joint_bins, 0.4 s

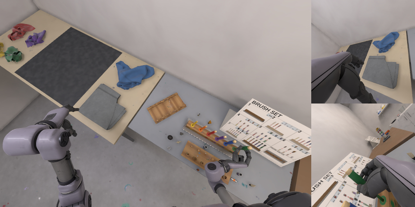R joints -40 10 79 -85 -82 -133, 130 -502 926, 70 -71 -7, -71 -70 4, 15, tips 15 32 124, 22 63 125, 5 61 125, -11 37 59, -28 40 51. L joints 7 16 135 14 -103 12, 440 311 1122, 0 0 -100, -100 0 0, 96, tips 15 12 123, 26 -105 124, 5 -106 125, -16 -106 122, -40 -102 103. Torso joints 597. Base. Head -14 68. Camera 216 -13 1685, 37 -9 -93, -23 -97 0

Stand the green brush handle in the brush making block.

132 127 119 126 129 133 0 128 128 128 128 128 128 128 128 128 128 128 128 128 128 128 128 128 128 128 128 128 255 128 128 128 128 128 128 128 128 128 128 128 128 128 128 128 128 128 128 128 128 128
